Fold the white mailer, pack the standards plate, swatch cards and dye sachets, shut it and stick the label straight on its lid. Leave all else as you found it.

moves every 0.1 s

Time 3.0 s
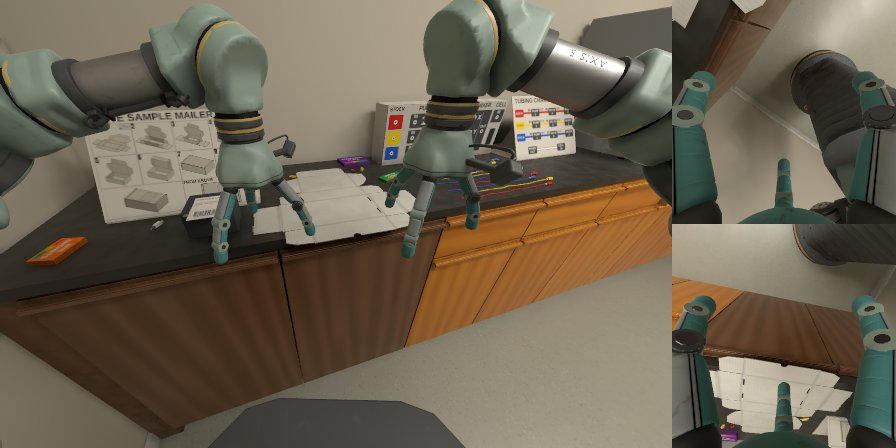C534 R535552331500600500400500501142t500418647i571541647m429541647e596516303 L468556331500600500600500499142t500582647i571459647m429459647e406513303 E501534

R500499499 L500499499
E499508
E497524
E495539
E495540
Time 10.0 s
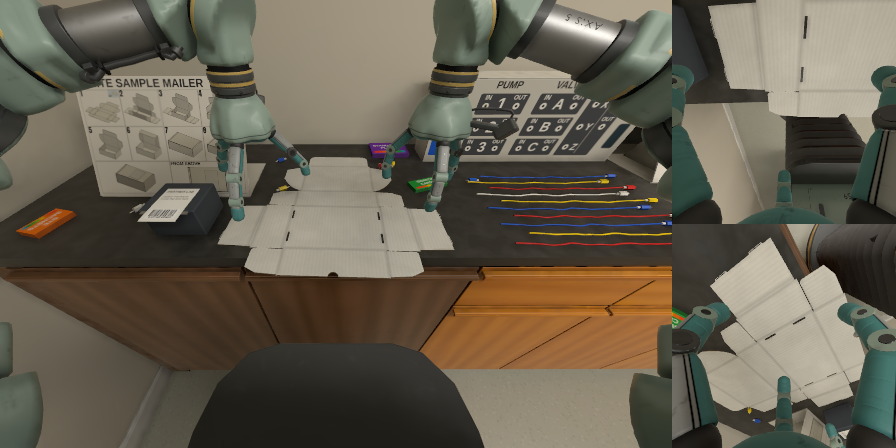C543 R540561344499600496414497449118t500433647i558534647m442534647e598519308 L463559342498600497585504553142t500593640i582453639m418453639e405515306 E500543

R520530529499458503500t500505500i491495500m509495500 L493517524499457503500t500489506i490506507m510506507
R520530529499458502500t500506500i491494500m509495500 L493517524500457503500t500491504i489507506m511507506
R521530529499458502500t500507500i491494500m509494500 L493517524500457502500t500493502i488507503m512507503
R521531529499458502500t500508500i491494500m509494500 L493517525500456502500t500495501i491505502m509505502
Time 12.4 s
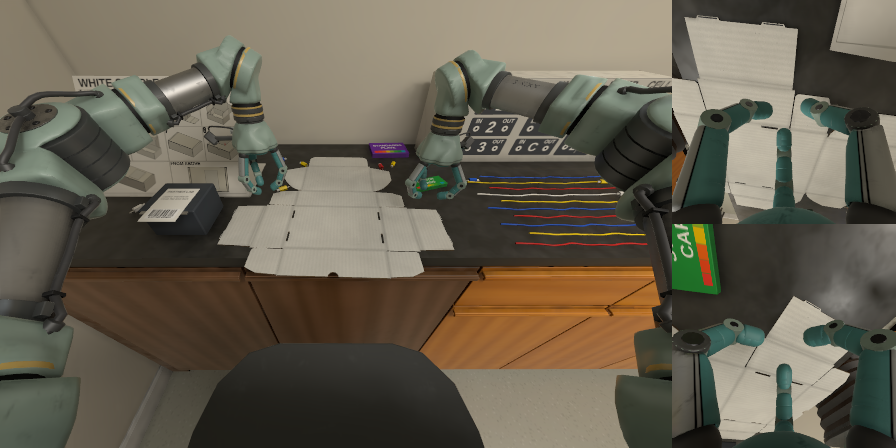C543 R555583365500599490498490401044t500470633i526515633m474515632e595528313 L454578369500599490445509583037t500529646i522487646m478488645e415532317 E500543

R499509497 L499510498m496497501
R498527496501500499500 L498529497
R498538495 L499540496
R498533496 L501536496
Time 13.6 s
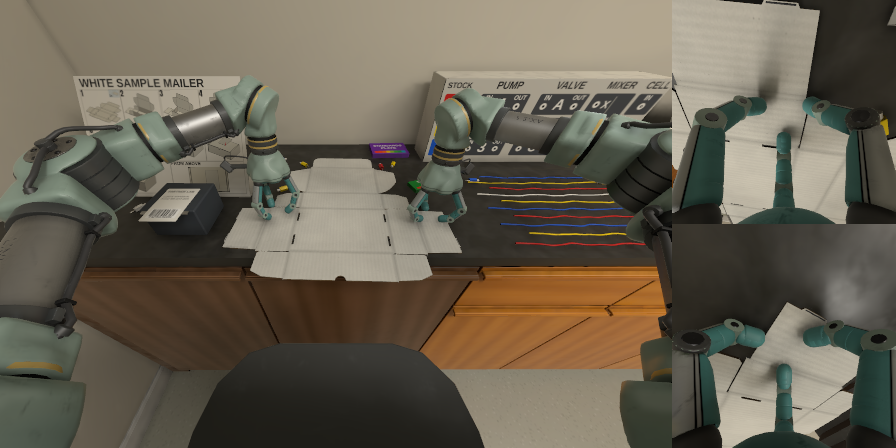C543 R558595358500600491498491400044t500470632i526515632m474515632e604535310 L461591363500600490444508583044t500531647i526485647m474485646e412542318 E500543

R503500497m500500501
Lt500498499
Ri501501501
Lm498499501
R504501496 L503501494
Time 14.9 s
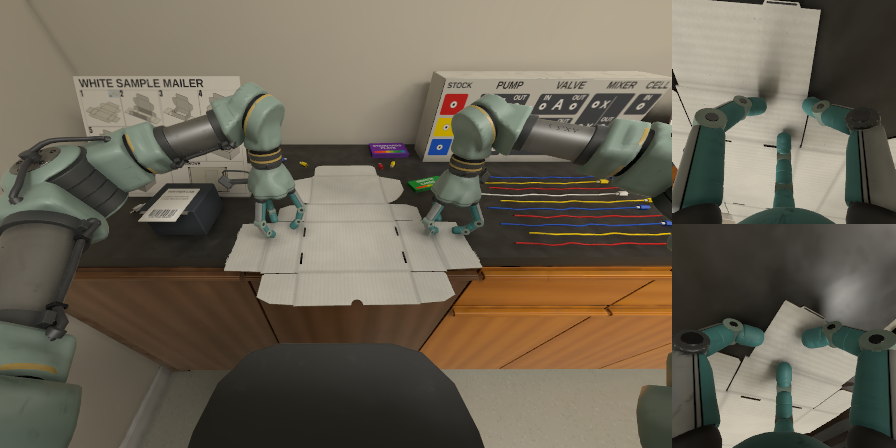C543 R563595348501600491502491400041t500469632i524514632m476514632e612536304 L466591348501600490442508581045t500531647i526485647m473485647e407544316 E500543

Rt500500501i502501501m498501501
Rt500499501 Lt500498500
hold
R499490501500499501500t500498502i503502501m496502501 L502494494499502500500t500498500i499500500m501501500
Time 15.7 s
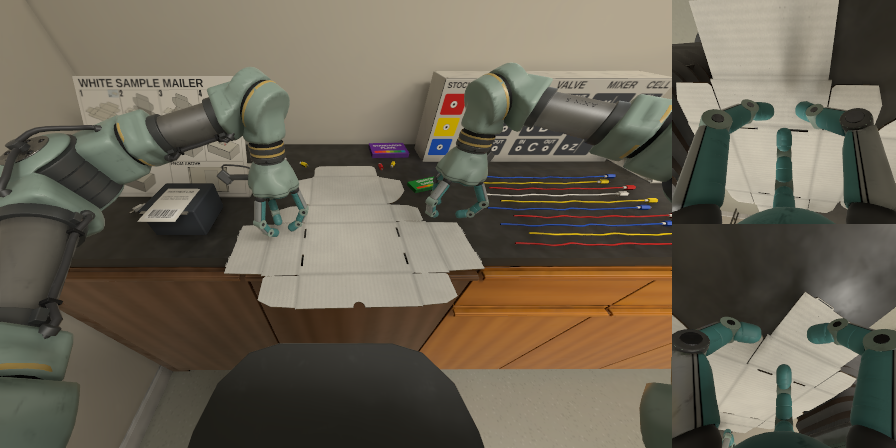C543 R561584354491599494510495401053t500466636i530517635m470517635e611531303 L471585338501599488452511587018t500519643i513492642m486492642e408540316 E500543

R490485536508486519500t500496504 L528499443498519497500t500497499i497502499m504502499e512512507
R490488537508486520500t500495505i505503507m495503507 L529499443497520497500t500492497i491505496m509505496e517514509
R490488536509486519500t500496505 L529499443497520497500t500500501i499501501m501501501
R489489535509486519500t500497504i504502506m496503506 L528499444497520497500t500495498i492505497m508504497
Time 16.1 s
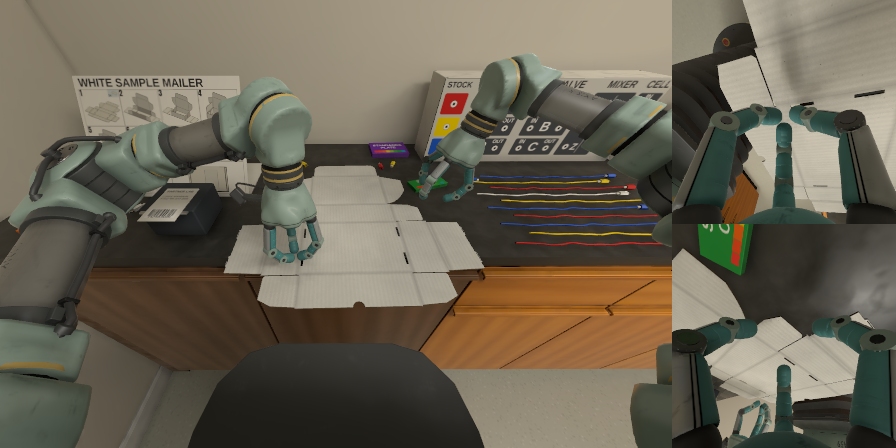C543 R557580367468595500526509404065t500460642i536521643m464521643e609534306 L481585318501599486475514596012t500517644i511494642m489494642e413544319 E500543

R489489535510486519500t500494505i503502504m497502504 L528499443497520497500t500505503i505497504m495497504
R488489535509486520500i504502503m496502503 L526502449497518497500t500495498i494503497m507504497
R489489536509486520500t500494502i504502501m496502501 L521508458498514498500t500504503i507496504m494496504
R488490533508487518500t500495501i504502501m496502501 L513513473498509498500t500498500i497502499m504502499
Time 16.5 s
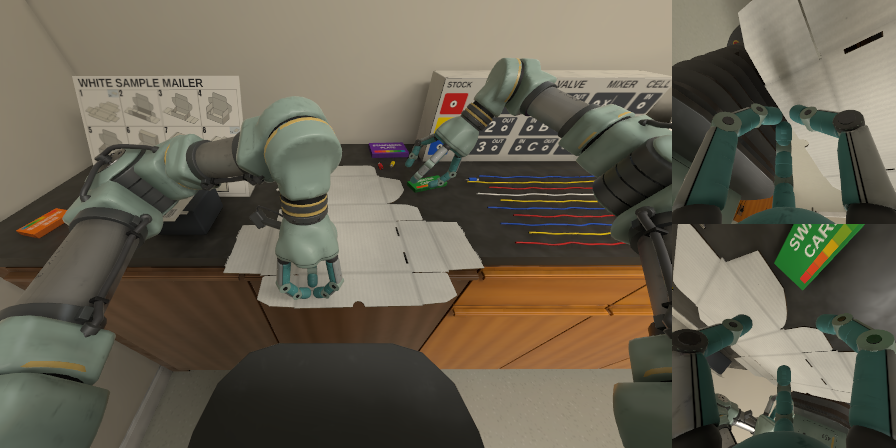C543 R552576380446584501538526411077t500454646i540523646m460523646e602539312 L490586301500599483496517599012t500517645i511493644m489493644e424548323 E500543

R490492527507490515500t500494500i505503500m495503500 L506513486t500490496i488507493m513507493
R491494521506492512500 L501511495t500502502i505497503m495497503
R493494518505493510500 L500510498
R494495512504495507500 L499507499m490494505
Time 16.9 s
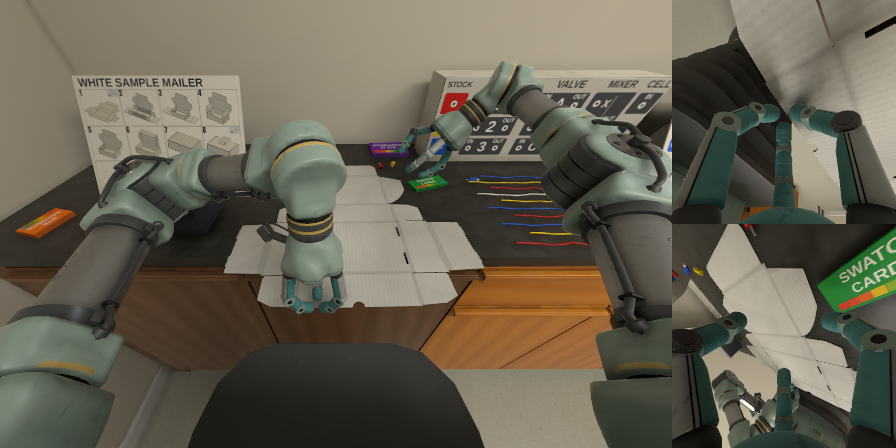C543 R549574389434575500543538418086t500449646i544526646m456526646e589540318 L492591299501598482498518598017t500517646i514492646m486492646e426552323 E500543

L499504499t500503501
R498498498501499501500 Lm498499500
R499499496e493506502
Rt500499500i501500500m499500500e494508503 Lt500502501
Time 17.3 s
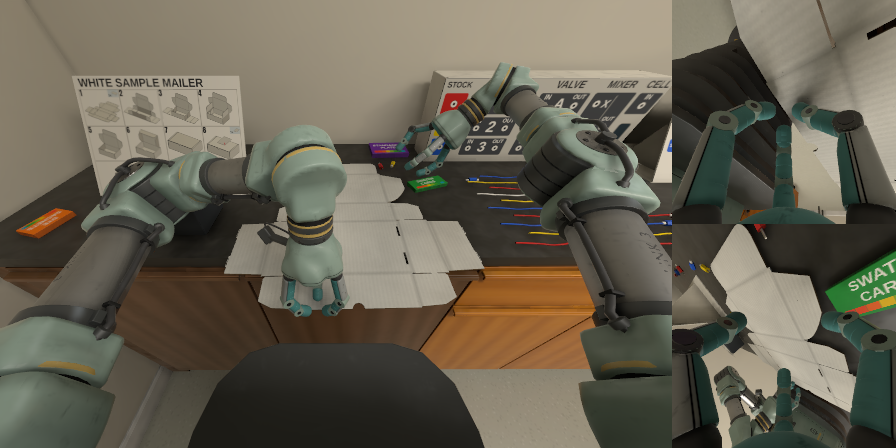C543 R549573390432573500543540419087t500449646i545526646m455526646e582540321 L492592299501598482498518598021t500518646i516490647m484491647e426553323 E500543

R496504498501500501500 L499502499
R493511501501499502500e472506508 L499508499
R489515502502498503500e467505509 L499512499
R489512501502498503500e474506507 L499510500t500502500
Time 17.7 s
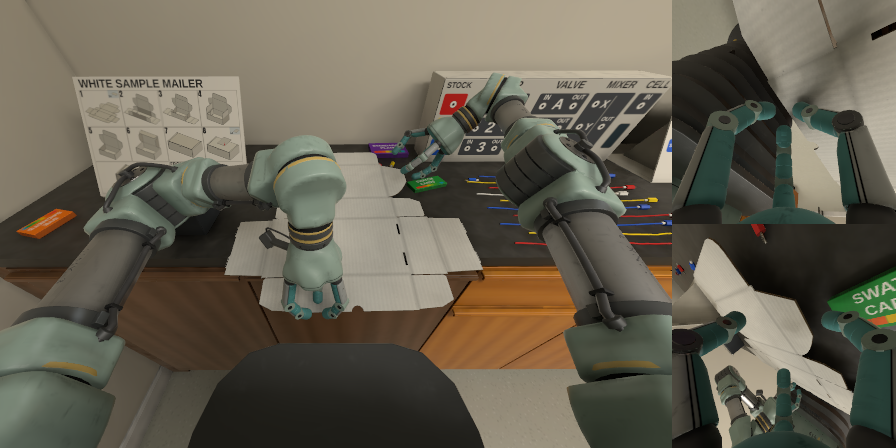C543 R547577392430572500543542420088t500448646i545526646m455526646e575543323 L492594299501598482498518598022t500519647i516490647m483490647e426555323 E500543

R492505498e493506502
Re499504500
L500499498
hold
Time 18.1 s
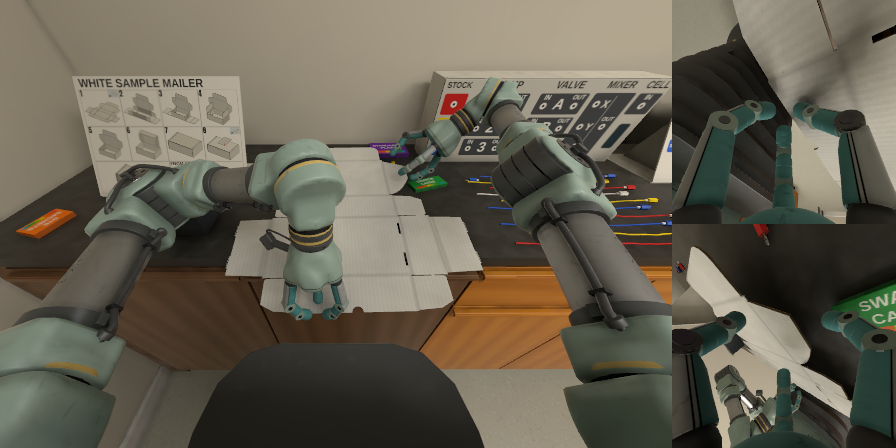C543 R546578392429571500543543421088t500448646i545526646m455526646e574544324 L492595299501598482498518598023t500520646i516490647m483490647e426556323 E500543

hold
L499500499t500500501
R498499495
R498501494 L499500499
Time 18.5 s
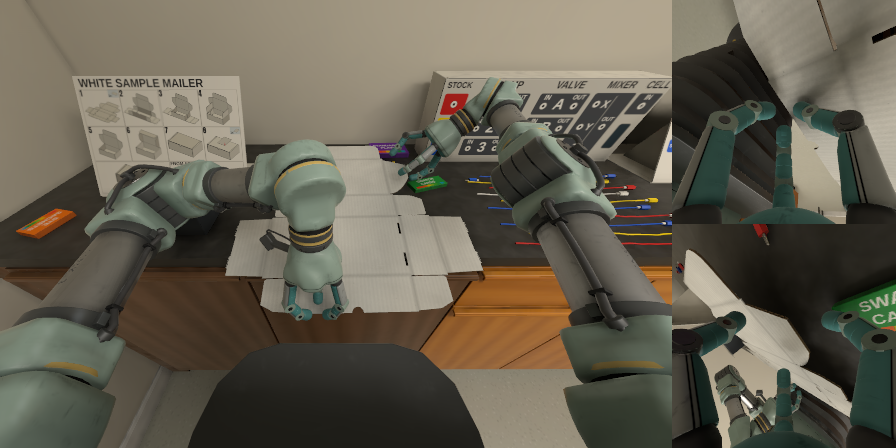C543 R546579392429571500543543421088t500448646i545526646m455526646e574544324 L492595299501598482498518598022t500520647i516490647m483490647e426556323 E500543

Re495501501 L499500499
Re495501502
R498499495500500500500 L499500499
hold
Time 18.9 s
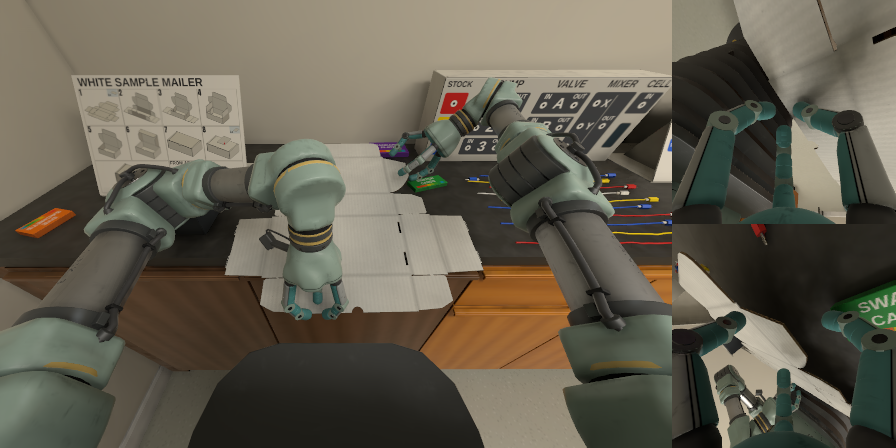C543 R545579392429571499543543421088t500448646i545526646m455526646e573544324 L492595299501598482498518598022t500519647i516490647m483490647e425556323 E500543

hold
Lt500500499
hold
R491501495e510509500
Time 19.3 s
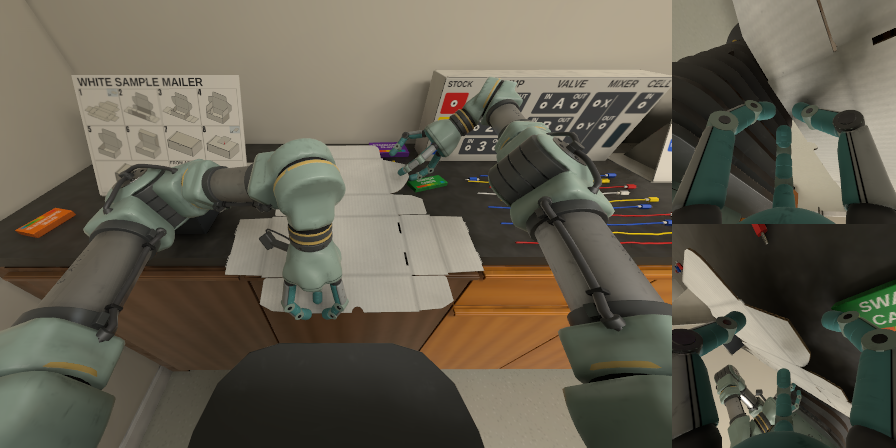C543 R545578392429571499544543421088t500448646i545526646m455526646e573543324 L491595299501598482498518598022t500519646i516490647m483490647e425556323 E500543

R480502495e517516499
R471503495e516520498
R467502495 Lt500501501
R473500495
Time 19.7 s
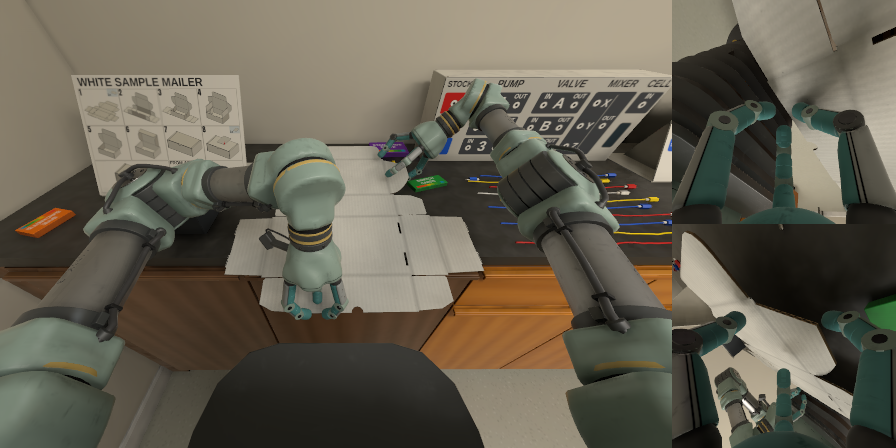C543 R536580392429571499544543421088t500448646i545526646m455526646e579549323 L491595299501598482498518598022t500519646i516490647m483490647e425556323 E500543

hold
L499493498
L499484498t500503501i502499500m499499500
L501477503501500500500t500505501i503498500m497498500
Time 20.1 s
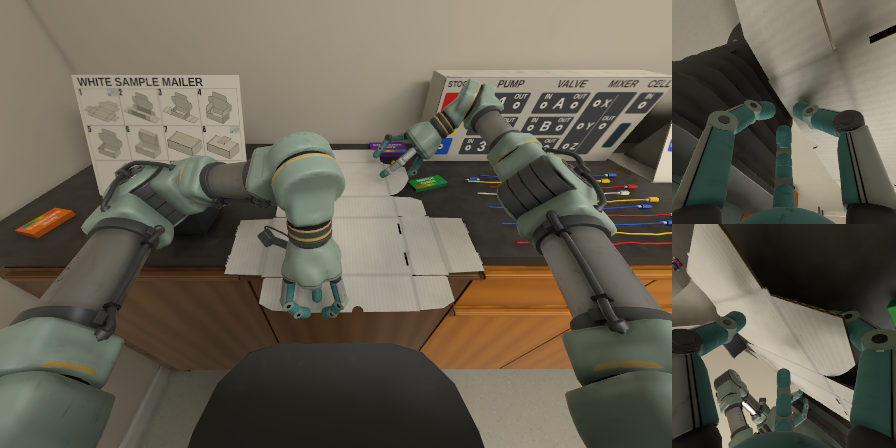C543 R534580392429571499544543421088t500448646i545526646m455526646e580551323 L491592299501598482498518598024t500520647i517490647m483490647e426554323 E500543

L504475511502500500500t500502500i501499500m499499500
L511480525504500500500t500508500i508496500m492496500
L517486539507501500500t500504499i504498500m496498500
L522491549509501500500t500508500i508496500m492496500
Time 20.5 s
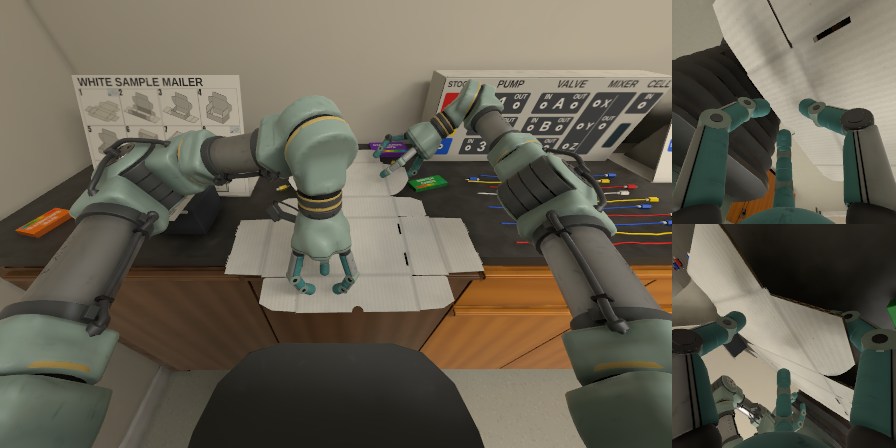C543 R534580392429571499544543421088t500448646i545526646m455526646e580551323 L496586309501599487499513599037t500527647i523487647m477487647e428546323 E500543

Ri500501500 L523492552509500500500i504497500m496497500
L523495552509500500500t500508500i508496500m493496500
L521499551509500500500t500514500i513493500m487493500
L515509542507500500500t500517500i515491500m484491500
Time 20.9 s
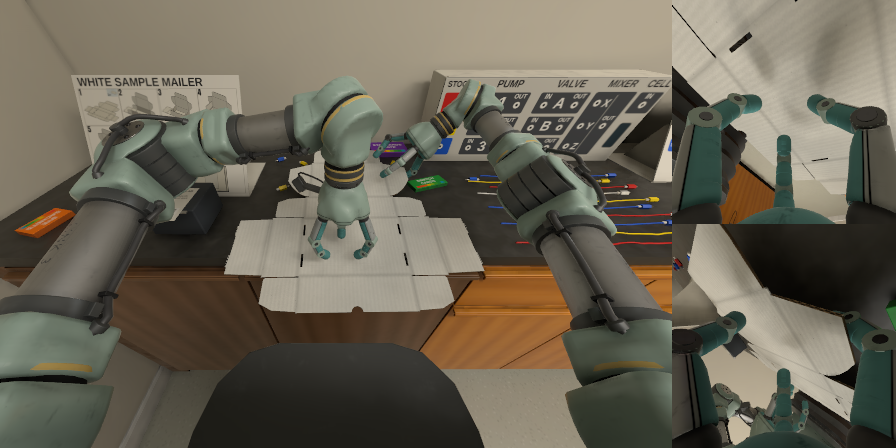C543 R534580392429571499544543421088t500448646i545527646m455526646e579551323 L504585329500600497499503600061t500539647i533481647m467481647e434538323 E500543

L507519530m488493500
L501526515
L498525505
Ri500499500 L498517500
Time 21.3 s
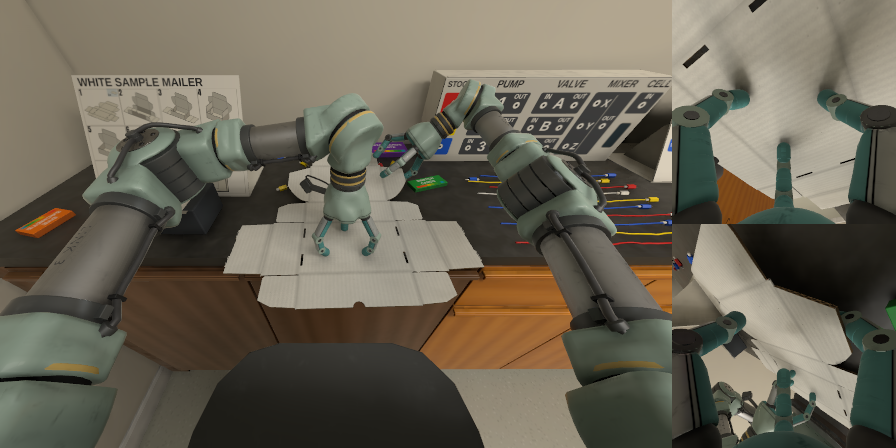C543 R534580392429571499544543421089t500448646i547527646m455526646e580551323 L505591335500600500499500600079t500547647i541476646m459476646e436541324 E500543

Ri499499500 Lt500502500
Li501500501
Lm499499501
Ri497500500
Lt500502500i502499502
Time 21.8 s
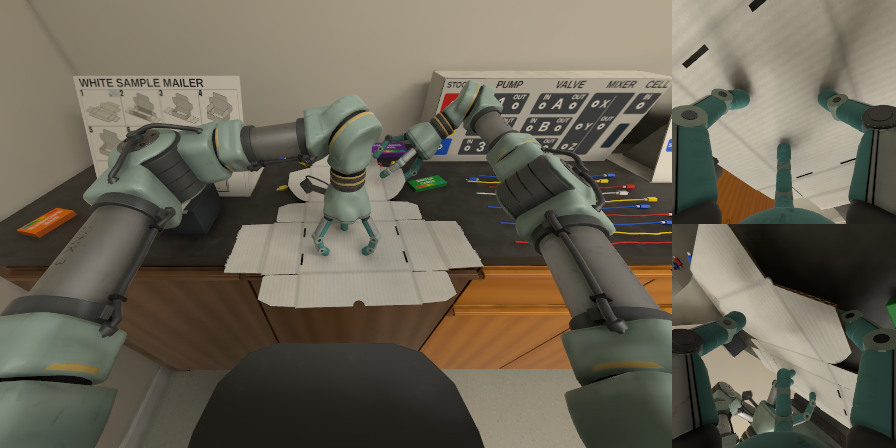C543 R534580392429571499544543421089t500448646i547527646m455526646e579551324 L505591335501600500499500600080t500548646i542476645m459476646e436542325 E500543

Lm498499502
R498501498t500506500i499500500m505497500
R497507495500499499500t500504500i497499500m502499500
R495512492500497499500t500509499i487493499m512494499 Lt500503501i502499503
R490512491502495500500t500517497i473485495m524487495
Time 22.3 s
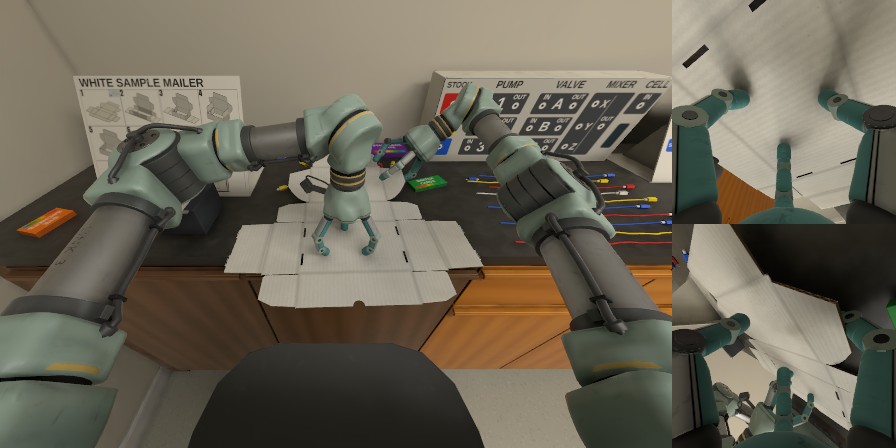C543 R534582391430571499545543422081t500453646i544525646m459523646e580553323 L505591335501600499499501600080t500548646i541476646m459476646e436542325 E500543

R487506491505493501500t500518496i473485494m525486493 Li503499503m497499502
R488492489510490501500t500523494i469482489m528483488
R493480487513487500500t500517494i477487490m520488490 Lm497498502
R496472483515485500500t500482503i511507498m483510500 Lt500503500
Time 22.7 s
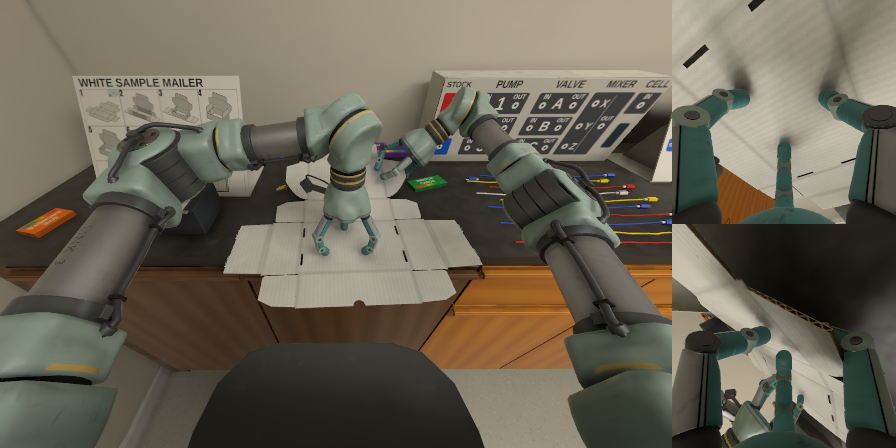C543 R531581388429571498553550431017t500479640i516508639m491505636e584556322 L505591335500600499498501600080t500549647i542476647m459477646e436541325 E500543

R496470481516484500500t500485498i514509492m481511497 Li503499502
R498471479516484500500t500490491i514510490 Lm495497502
R500472479516484501500t500503490i506505490
R503475477515484501500i502502493
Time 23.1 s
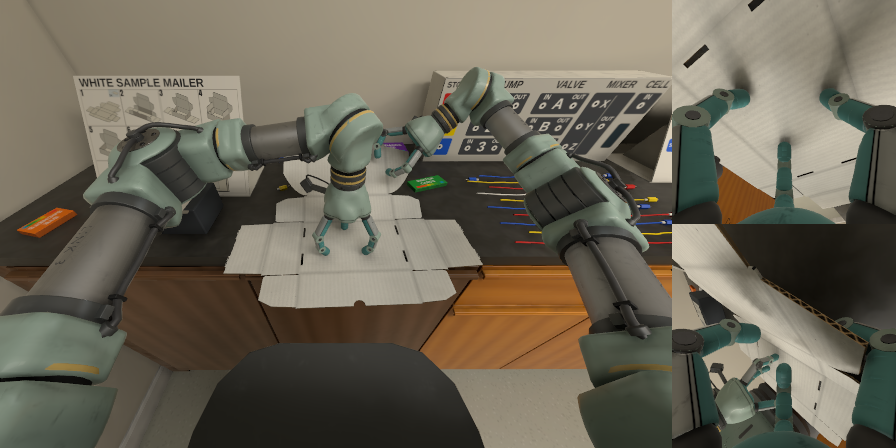C543 R530572381430571498564562454053t500466634i533519632m473516633e591554320 L505591335500600499499501600080t500550646i541476647m459477647e436541325 E500543

R503477475515484501500i499500496 Li504499502
R503479474515484500500i497498498 Lt500501501m495496502
R503480473515484500500i495497499
R503483471515484500500i494496500
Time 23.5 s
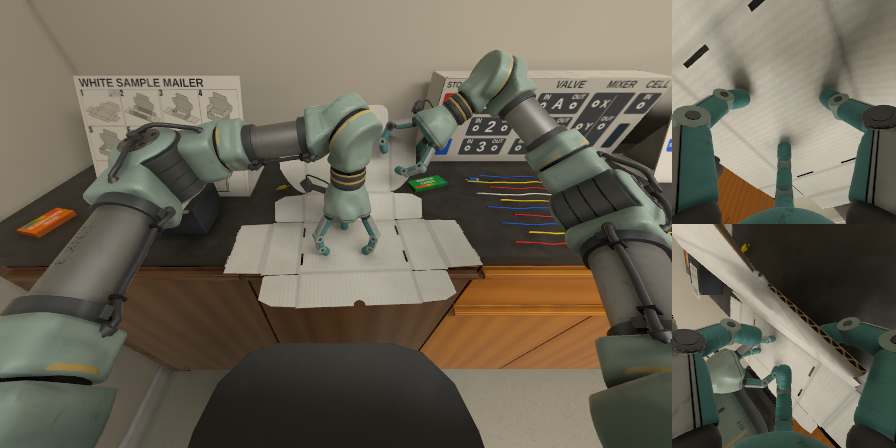C543 R532565372429571498570569480054t500467633i534520629m472516633e598553316 L505591335500600499499501600080t500549647i541476647m459477647e436541325 E500543

R502485470515484500500i493496501e517505489 Li505498501m494495501
R500487469516484500500i494496501 Lt500501500
R499489470515485500500i494496502
R498491472513486500500i495496501 Lt500501500m493495501
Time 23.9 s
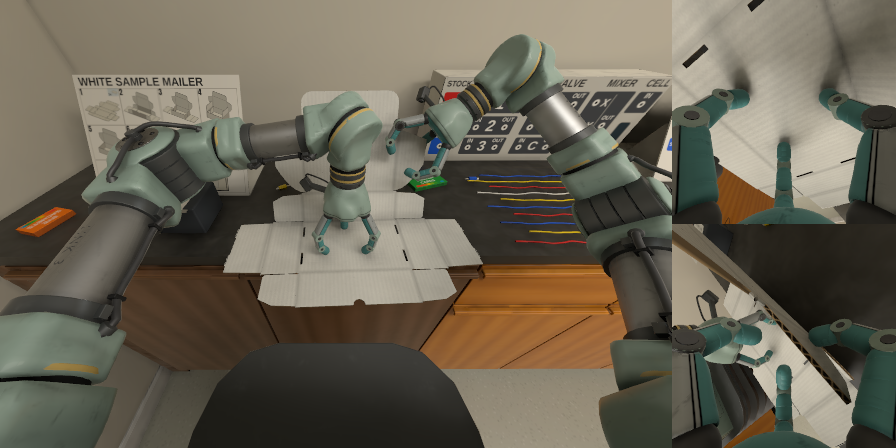C543 R533560363429571498571571504051t500467633i530518631m472516633e605553312 L505590336501600499498501600080t500549647i542476646m459476647e435541325 E500543

R498495480508491501500i495496501 Li505499502
R499500499499500500500
R500505518491509500500 Lt500501500
R499508530486514499500i498498500 Lm492495501
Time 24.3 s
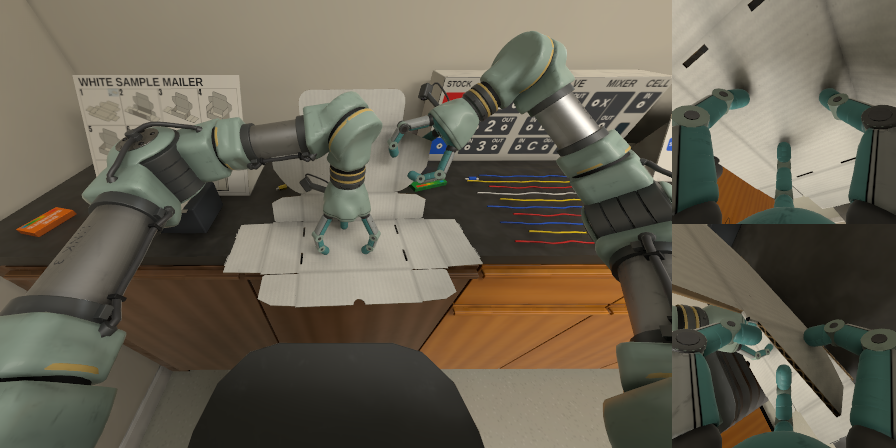C543 R533559360429571498570570512047t500467633i526514633m472516633e606554312 L505590336500600499498501600080t500549647i542476646m459476647e435541325 E500543

R498510532484516500500
R498511530484516499500i499500500 Li506499502m492494501
R498514529484516499500i499501500
R497516528485516499500i500502500
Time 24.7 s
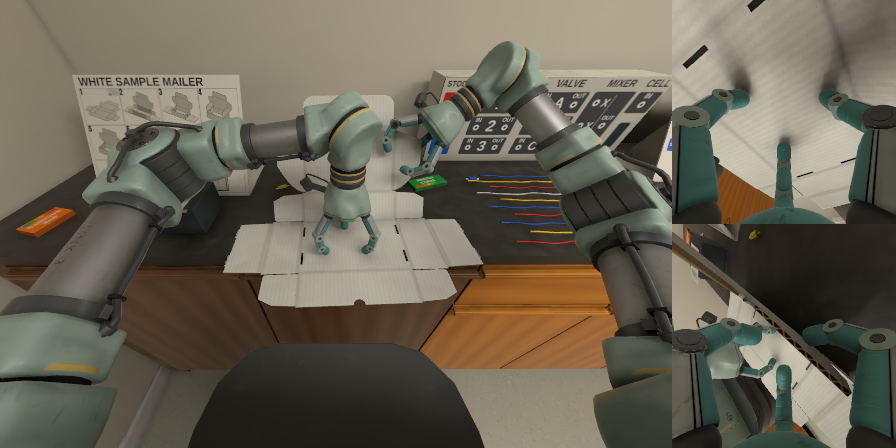C543 R533563371429571497570570485047t500467633i526514633m472516633e599552315 L505590336500600499498501600080t500549647i541475646m459476646e436541325 E500543

R496518527485517499500 Lm491494501
R495519525485517499500i501502500
R495517522486515499500 L497509498t500499500i501501501m499499501
R496511514491510500500 L492492498501499500500t500490499i489507499m511506499
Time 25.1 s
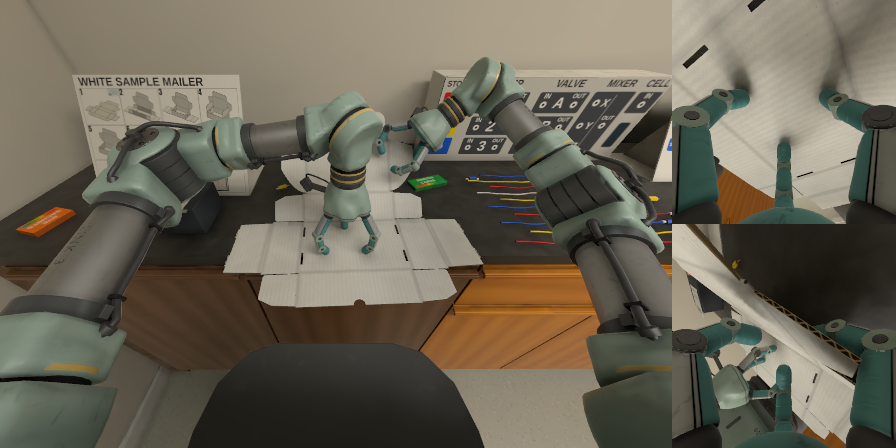C543 R531570380429571497565564459049t500467633i527516633m472516633e592552319 L505590336500600499499501600080t500549647i541475646m459476646e436541325 E500543

Ri500501500 L482478498501498500500t500481496i477514494m523513494
L463476496t500470491i464521485m538521485e465489493
L447482494501498500500t500472490i467519484m533519484e451495490
R499498496i501499500 L436492495500495500500t500504504i509495506m491495506
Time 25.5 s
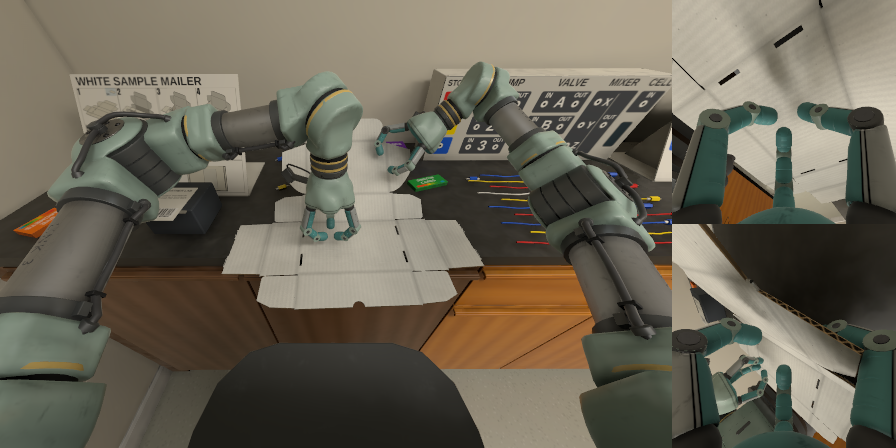C543 R531571381429571498563562454049t500467633i527517633m472516633e591553318 L494585334500600500496500600011t500520639i509495635m491495635e425538321 E500543

L438496498500488500500i520489511
L449498501500474500500t500515507m479488510
L462500502500462500500
L470501503500455500500t500500499i503498501m497498500
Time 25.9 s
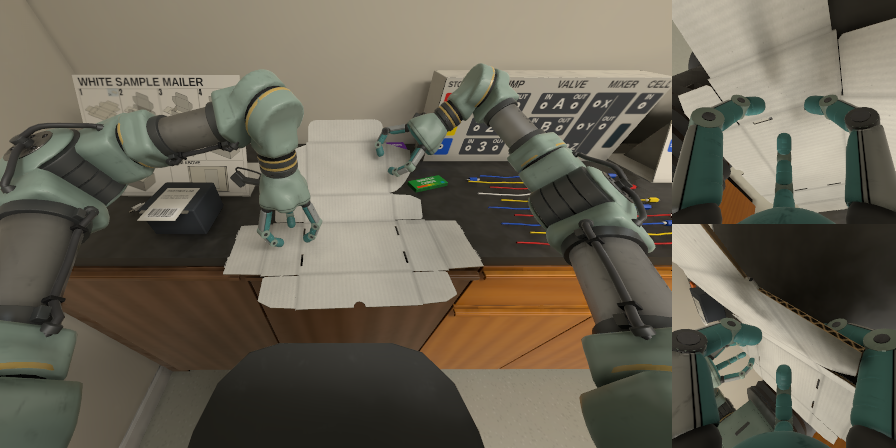C543 R531572381429571498563562454049t500467633i528516633m472516633e592553319 L475584334501600500470500596049t500533647i528484646m472484647e409540316 E500543

L473502503499453500500t500531500m500499500
L474502503500453500500t500526500m501500500
L474502503499453501500t500511499
L474501503500453501500t500490499i499500500
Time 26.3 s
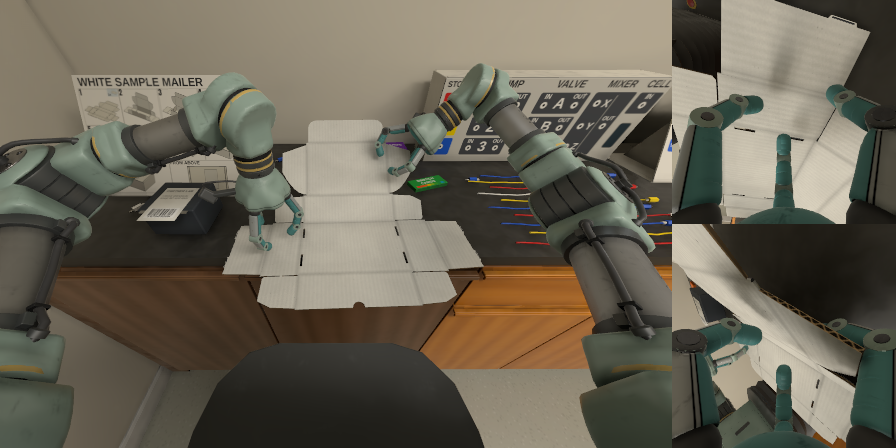C543 R531572381429571498563562454049t500467633i528516633m472516633e592553319 L465585336501600500423501564065t500556647i529483647m472483646e401544313 E500543

L474501504500453500500t500488499i499501500
Ri499500499 L474504503500453500500t500488500
L476507503500457500500t500488500e485518492
L483515502500469501500t500488500e490521495
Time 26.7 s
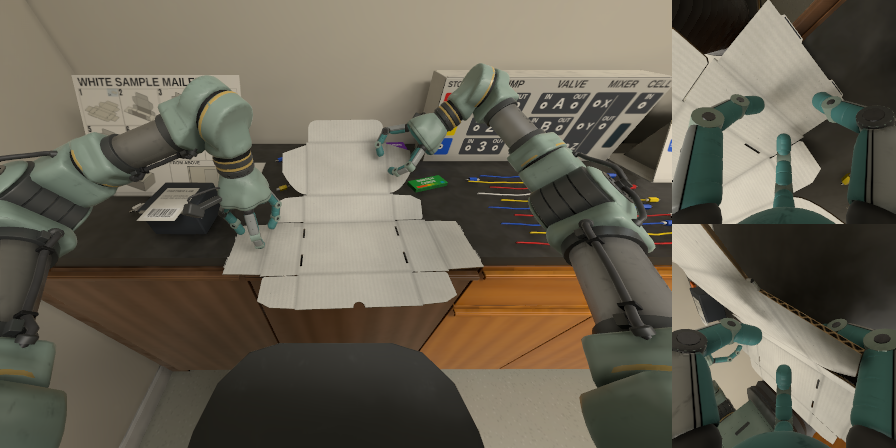C543 R531572381429571498563562454049t500467633i528516633m472516633e592553319 L457586337501600500402501518055t500542647i528484647m472484646e395548310 E500543

L491520501500483500500t500496499i492504498m508505498
L497523500500493500500t500501500i499500500m500501500
L500519499t500494499i494503498m506503498
L500518499t500487497i487507495m512507495
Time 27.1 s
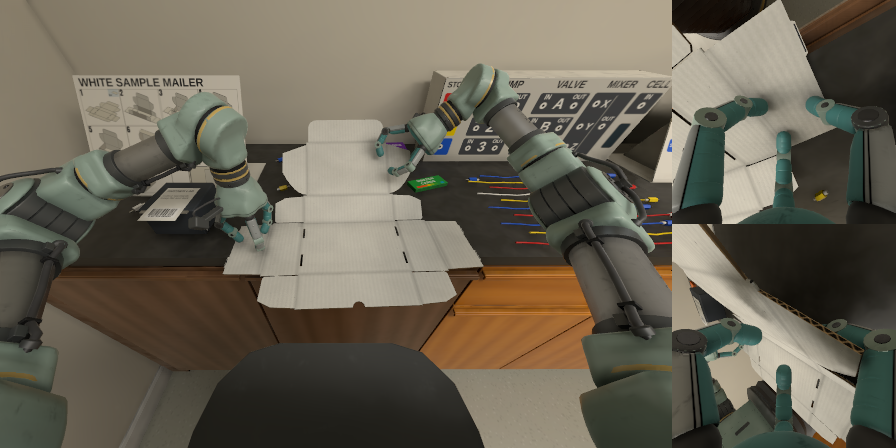C543 R531571381429571498563562454049t500467633i528516633m472516633e591553319 L453591338501600501400501496044t500534645i525487645m476486645e393553309 E500543

Ri500500501 Lt500480494i479511490m520512490
Lt500477493i478513489m520512489
Lt500501504i513492506m486492506
Ri499500500 Lt500511507
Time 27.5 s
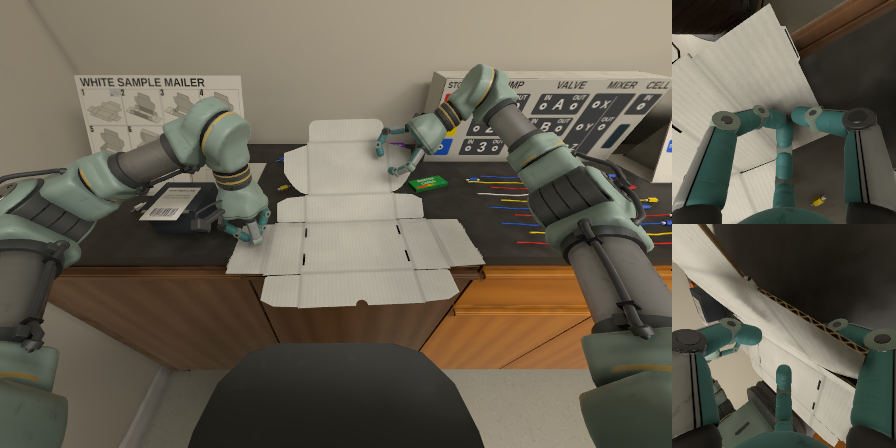C543 R531571381429571498563562454049t500467633i529517634m472516633e592553320 L453593338499600501400499495007t500516638i508496639m491496639e394553310 E500543

Lt500520510i520488508
Lt500520508i518489506m483489506
R499499500 Lt500518507i518489506m483489506
R500490490506493500500 Lt500518507i519488506m483489506
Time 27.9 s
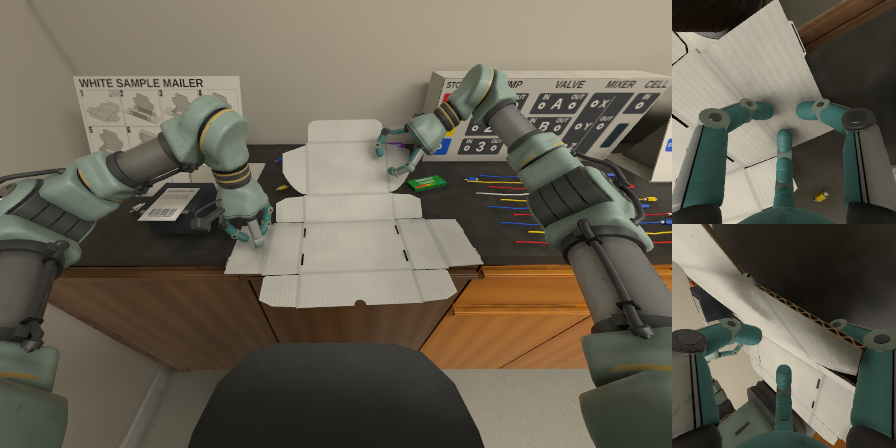C543 R531572381429571498563562454049t500467633i528517634m472516633e591553320 L453592338500600501400500495030t500523643i520489643m480489643e393554310 E500543

R501478476515483500500 Lt500519506i518488506m483489506
R502470461523475500500 Lt500520505i518488506m483489505
R502470453526473501500i499500499 L498516498t500521505i518487506m482488505
R501476449526473501500e531507482 Lt500521505i519487506m482488505
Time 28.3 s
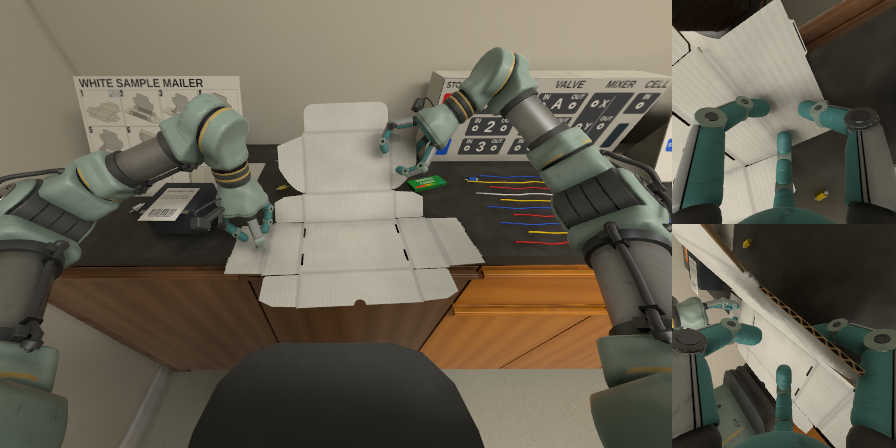C543 R532563371430571497570570486050t500467633i529517634m472516633e599552316 L454591338501600502400501495038t500526644i523487644m476486645e393554310 E500543

R500482447526473501500i498499499 Lt500520504i520486505m482489504
R499489446526472501500 Lt500519504i520486505m483489504
R500496445526472501500 Li521486505
R502504445526472501500i497499499 Li521486505m484490504
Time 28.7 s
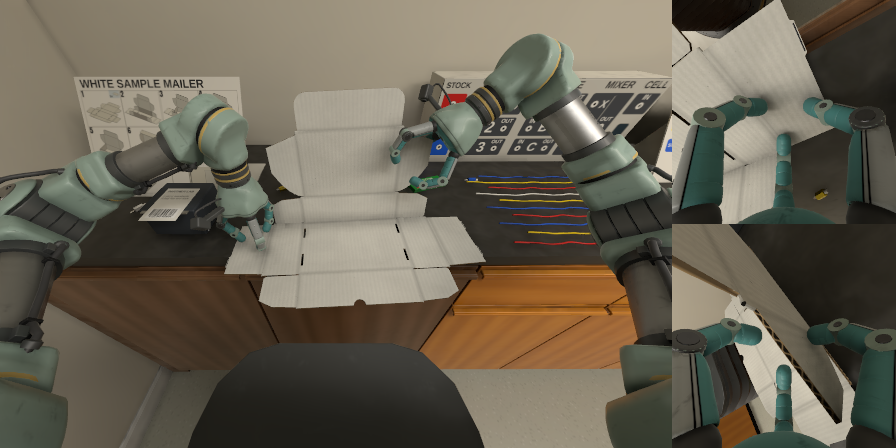C543 R533559354429571497568569527050t500467633i529517633m472516633e610556309 L454591338501600502400501496045t500531645i525486645m472484646e393554310 E500543

R504509446526473501500 Li521485505
R505515448526473501500i497498499 Lt500514504m485491504
R506521452526473501500 Li522485504
R506527457525473501500 Lt500512503m486492504
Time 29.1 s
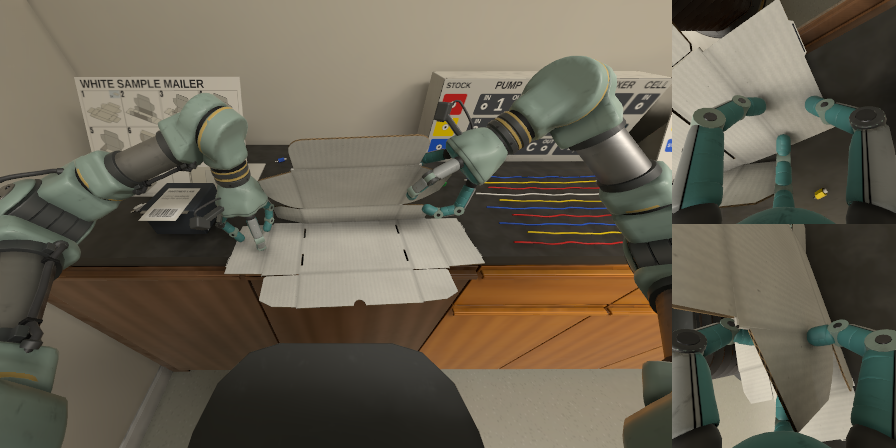C543 R535564334429571498548551572049t500467633i528517633m472516633e620562299 L453591339501600502400501496050t500534646i526484646m471482647e393554310 E500543

R506530463523475501500 Lt500511503
R505530470520478501500i498497499 Lt500510503i521486504m487493503
R504528477517481500500 Lm488493503
R502520485512487500500i499498500 Lt500509503m488494503
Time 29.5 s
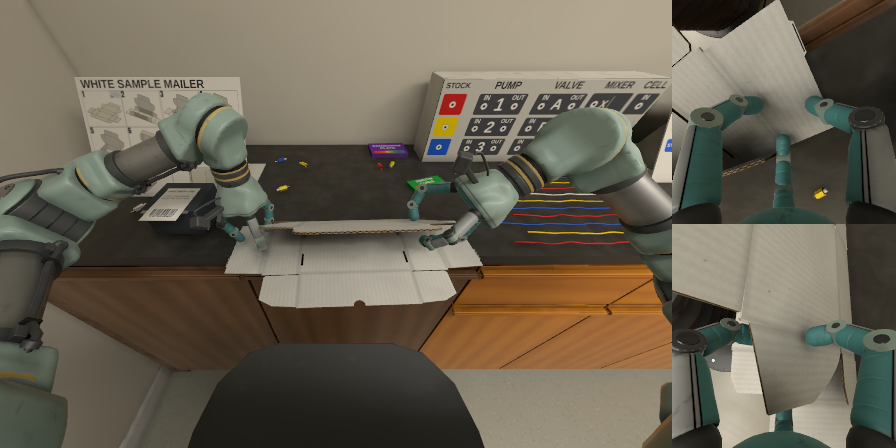C543 R538575322429571497524529593049t500467633i527516633m472516633e627568289 L453591339501600502400501496051t500533647i528483646m471482647e393554310 E500543

Lt500508503i520487504
R498497502498502500500 Li519488504m489495503
R497487511491509499500 Lt500507502
R495479518486513499500
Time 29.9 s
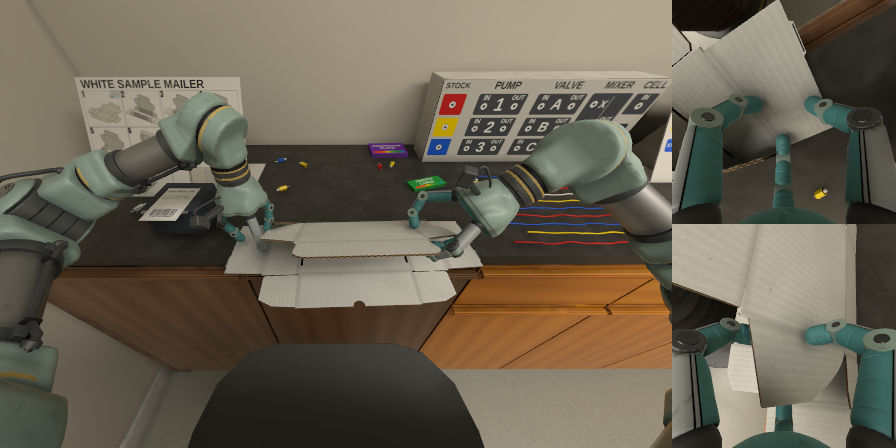C543 R538575322429570497523527594049t500467633i528515633m472516633e628569289 L453591339501600501400501496051t500533647i529483647m471482648e393553310 E500543

R493476521484515499500 Li518489503m490496502
R493476522484515499500 Lt500506501m490497502
R493479523485516499500i499501500 Lm491497502
R494481524485516499500 Lt500505501i517490503
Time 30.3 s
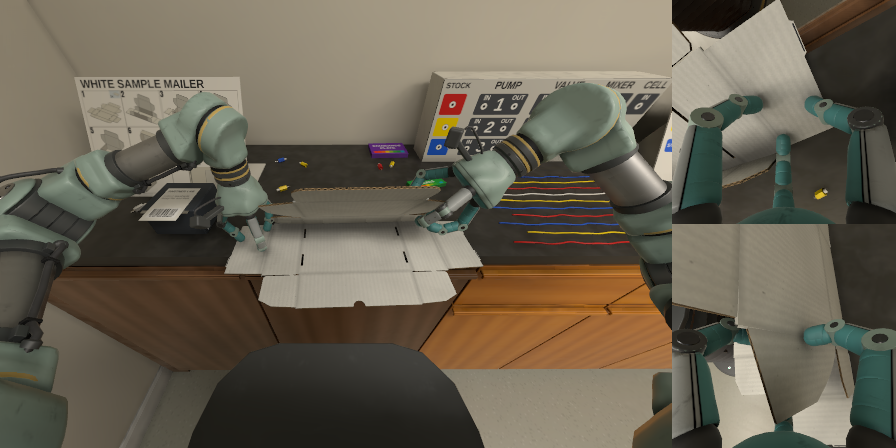C543 R536568329429571496539544581048t500467633i527515633m472516633e623564296 L453591339501600501400501496051t500533647i529483647m471482647e393553310 E500543

R493482526485516499500i500501500 Lm492498502
R493484527485515500500 Lt500504501
R492487528485515500500i501501501 Li516490504
R493489529485515499500 Lt500503502m493499502
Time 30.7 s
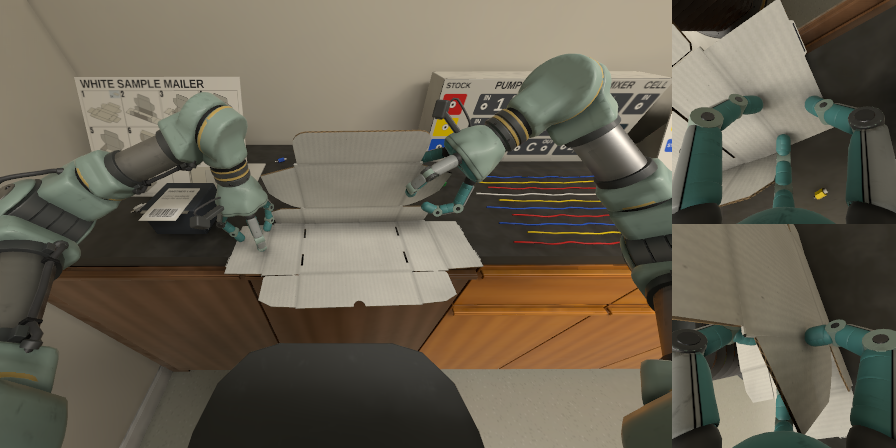C543 R534562338429570496553557563048t500467633i527516633m472516633e617560302 L454591339502600501400502496051t500534647i529483647m471482647e393554310 E500543

R493491530485515499500
R494492531486516499500 Lt500502502i515491504
R496494531485516499500e482495515 Lt500502501m494500501
R497496531485516499500e482494515
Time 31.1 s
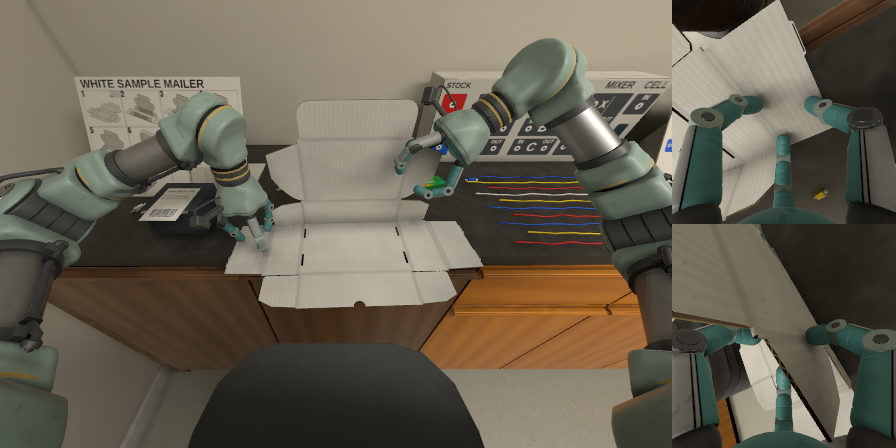C543 R533559349429571496564566540049t500467633i528516634m472516633e611557308 L453591339501600501400501496051t500533647i529483647m471482647e393553310 E500543

R497499531485515499500 Lt500501501
R497502531485515499500 Li514492504m495501502
R498504532486515499500
R500506533485516499500 Lm496502502
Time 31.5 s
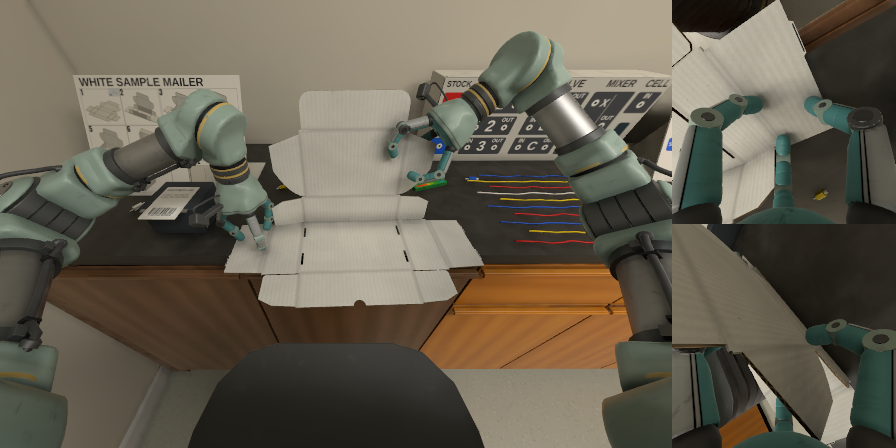C543 R532559360429571496569571515049t500467633i528516634m472516633e605553312 L454590339501600501400501496051t500533647i529483647m471482647e393553310 E500543

R503508533486516499500 Lt500500501i513493503m496502501
R515508530488513499500 Lm497503501
R531508525491510499500
R547505517495506500500 Lt500499500i513494503
